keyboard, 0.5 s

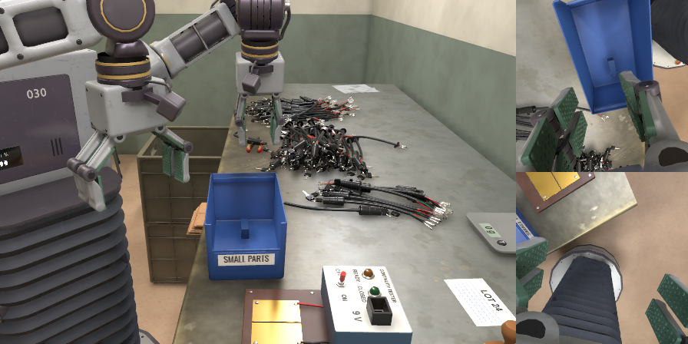R -162 255 543, 0 100 0, -72 0 -69, 112. L 1 260 814, -1 98 17, -99 1 -10, 50. Camera 521, 0 39 92, 100 0 0

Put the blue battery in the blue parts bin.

esc
